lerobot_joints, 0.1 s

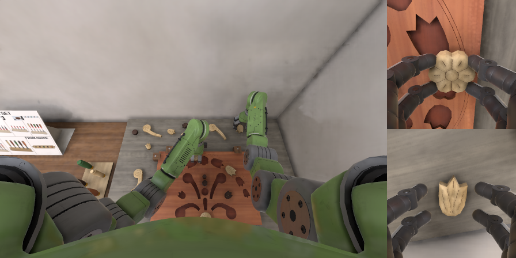R joints 13 21 16 56 143 114 52, 563 -305 51, -1 1 -100, 21 98 0, 52, tips 18 -34 147, 18 34 146, -18 34 147, -18 -34 147. L joints -35 -7 28 83 129 139 -21, 372 -16 74, -9 1 -100, 99 -5 -9, 32, tips 18 24 146, 18 -24 145, -18 -23 145, -18 25 146. Torso joints 833. Base. Head 0 60. Camera 101 -2 842, 49 0 -87, 0 -100 0
{"right_j1.pos": 12.6, "right_j2.pos": 20.8, "right_j3.pos": 15.6, "right_j4.pos": 55.9, "right_j5.pos": 142.8, "right_j6.pos": 113.6, "right_j7.pos": 52.1, "right_grip.pos": 41, "right_thumb_x.pos": 18.0, "right_thumb_y.pos": -34.2, "right_thumb_z.pos": 146.8, "right_index_x.pos": 18.4, "right_index_y.pos": 33.9, "right_index_z.pos": 146.3, "right_middle_x.pos": -18.4, "right_middle_y.pos": 33.7, "right_middle_z.pos": 146.8, "right_ring_x.pos": -18.4, "right_ring_y.pos": -33.6, "right_ring_z.pos": 146.6, "left_j1.pos": -34.8, "left_j2.pos": -6.9, "left_j3.pos": 27.5, "left_j4.pos": 83.3, "left_j5.pos": 129.3, "left_j6.pos": 138.7, "left_j7.pos": -20.5, "left_grip.pos": 26, "left_thumb_x.pos": 18.3, "left_thumb_y.pos": 24.4, "left_thumb_z.pos": 145.7, "left_index_x.pos": 18.4, "left_index_y.pos": -24.1, "left_index_z.pos": 145.4, "left_middle_x.pos": -18.4, "left_middle_y.pos": -23.5, "left_middle_z.pos": 145.4, "left_ring_x.pos": -18.4, "left_ring_y.pos": 24.8, "left_ring_z.pos": 145.7, "t1.pos": 832.8, "forward.pos": 0.0, "left.pos": 0.0, "turn_left.pos": 0.0, "pan.pos": 0.0, "tilt.pos": 60.3}

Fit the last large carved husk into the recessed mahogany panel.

{"right_j1.pos": 12.8, "right_j2.pos": 23.5, "right_j3.pos": 13.1, "right_j4.pos": 53.7, "right_j5.pos": 144.8, "right_j6.pos": 110.1, "right_j7.pos": 58.2, "right_grip.pos": 42, "right_thumb_x.pos": 18.0, "right_thumb_y.pos": -34.3, "right_thumb_z.pos": 146.7, "right_index_x.pos": 18.4, "right_index_y.pos": 34.9, "right_index_z.pos": 146.3, "right_middle_x.pos": -18.4, "right_middle_y.pos": 33.0, "right_middle_z.pos": 146.8, "right_ring_x.pos": -18.4, "right_ring_y.pos": -33.8, "right_ring_z.pos": 146.6, "left_j1.pos": -39.5, "left_j2.pos": -2.9, "left_j3.pos": 24.9, "left_j4.pos": 80.6, "left_j5.pos": 131.9, "left_j6.pos": 138.2, "left_j7.pos": -13.4, "left_grip.pos": 14, "left_thumb_x.pos": 18.3, "left_thumb_y.pos": 9.1, "left_thumb_z.pos": 140.4, "left_index_x.pos": 18.4, "left_index_y.pos": -2.4, "left_index_z.pos": 138.2, "left_middle_x.pos": -18.4, "left_middle_y.pos": -0.8, "left_middle_z.pos": 136.5, "left_ring_x.pos": -18.4, "left_ring_y.pos": 1.5, "left_ring_z.pos": 137.2, "t1.pos": 832.8, "forward.pos": 0.0, "left.pos": 0.0, "turn_left.pos": 0.0, "pan.pos": -0.1, "tilt.pos": 60.3}
